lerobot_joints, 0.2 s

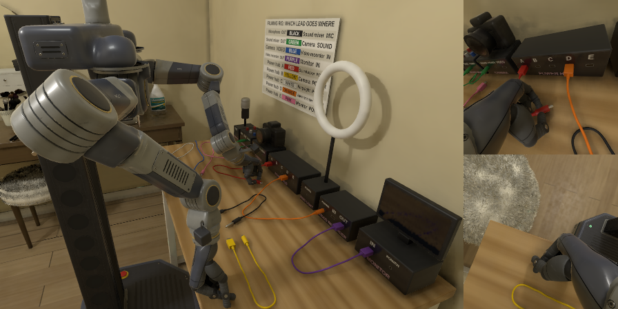R joints 97 94 -141 114 -133 51 51, 252 -495 26, 61 -35 -71, -77 -3 -64, 0, tips 30 55 118, 19 39 120, 6 45 63, -10 43 56, -22 42 51. L joints -6 78 -123 78 -136 74 -27, 496 -37 7, 19 -23 -96, -77 -64 0, 1, tips 18 -34 106, 19 -56 108, 7 -45 63, -10 -42 56, -22 -42 51. Torso joints 580. Base. Camera 131 -900 567, 27 87 -43, 96 -29 0
{"right_j1.pos": 97.2, "right_j2.pos": 94.1, "right_j3.pos": -140.5, "right_j4.pos": 113.6, "right_j5.pos": -132.9, "right_j6.pos": 50.7, "right_j7.pos": 50.5, "right_grip.pos": 0, "right_thumb_x.pos": 30.0, "right_thumb_y.pos": 55.3, "right_thumb_z.pos": 118.2, "right_index_x.pos": 18.9, "right_index_y.pos": 38.8, "right_index_z.pos": 120.4, "right_middle_x.pos": 6.4, "right_middle_y.pos": 44.9, "right_middle_z.pos": 62.9, "right_ring_x.pos": -10.1, "right_ring_y.pos": 42.9, "right_ring_z.pos": 56.1, "right_little_x.pos": -21.8, "right_little_y.pos": 41.6, "right_little_z.pos": 50.7, "left_j1.pos": -5.7, "left_j2.pos": 78.2, "left_j3.pos": -123.2, "left_j4.pos": 78.1, "left_j5.pos": -135.8, "left_j6.pos": 74.4, "left_j7.pos": -27.3, "left_grip.pos": 1, "left_thumb_x.pos": 17.6, "left_thumb_y.pos": -34.3, "left_thumb_z.pos": 106.0, "left_index_x.pos": 18.6, "left_index_y.pos": -55.9, "left_index_z.pos": 107.7, "left_middle_x.pos": 6.6, "left_middle_y.pos": -44.6, "left_middle_z.pos": 63.5, "left_ring_x.pos": -10.2, "left_ring_y.pos": -42.4, "left_ring_z.pos": 56.2, "left_little_x.pos": -21.6, "left_little_y.pos": -41.6, "left_little_z.pos": 51.2, "t1.pos": 580.5, "forward.pos": 0.0, "left.pos": 0.0, "turn_left.pos": 0.0}

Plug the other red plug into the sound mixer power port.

{"right_j1.pos": 97.2, "right_j2.pos": 94.1, "right_j3.pos": -140.5, "right_j4.pos": 113.6, "right_j5.pos": -132.9, "right_j6.pos": 50.7, "right_j7.pos": 50.5, "right_grip.pos": 0, "right_thumb_x.pos": 21.6, "right_thumb_y.pos": 77.1, "right_thumb_z.pos": 104.8, "right_index_x.pos": 24.5, "right_index_y.pos": 14.5, "right_index_z.pos": 102.5, "right_middle_x.pos": 6.3, "right_middle_y.pos": 44.7, "right_middle_z.pos": 63.1, "right_ring_x.pos": -10.7, "right_ring_y.pos": 43.0, "right_ring_z.pos": 55.4, "right_little_x.pos": -21.1, "right_little_y.pos": 41.8, "right_little_z.pos": 51.3, "left_j1.pos": -5.2, "left_j2.pos": 79.8, "left_j3.pos": -122.4, "left_j4.pos": 79.7, "left_j5.pos": -134.9, "left_j6.pos": 75.3, "left_j7.pos": -27.8, "left_grip.pos": 0, "left_thumb_x.pos": 18.7, "left_thumb_y.pos": -45.2, "left_thumb_z.pos": 101.0, "left_index_x.pos": 20.2, "left_index_y.pos": -46.1, "left_index_z.pos": 101.8, "left_middle_x.pos": 6.6, "left_middle_y.pos": -44.7, "left_middle_z.pos": 63.3, "left_ring_x.pos": -10.6, "left_ring_y.pos": -42.7, "left_ring_z.pos": 55.9, "left_little_x.pos": -21.3, "left_little_y.pos": -41.6, "left_little_z.pos": 51.0, "t1.pos": 580.4, "forward.pos": -0.1, "left.pos": 0.0, "turn_left.pos": 0.0}
